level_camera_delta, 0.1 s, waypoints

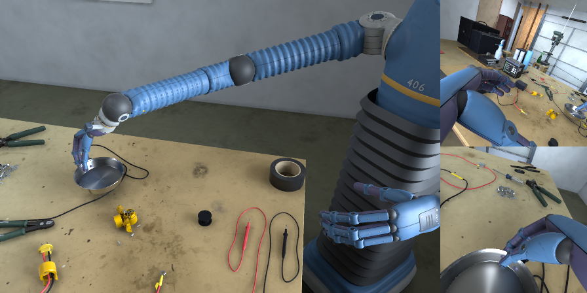R -437 683 799, -17 90 -41, -86 7 51, 0, tips 14 37 144, 21 49 142, 7 49 142, -11 45 138. L 233 455 429, -70 40 60, 68 12 72, 116, tips 15 27 139, 23 -111 142, 6 -111 142, -11 -111 137. Camera 749, 0 60 80, 100 0 0

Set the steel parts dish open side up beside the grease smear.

R591495516500501499501t504540489i496477487m499488493r501492495 L500500501500500500500
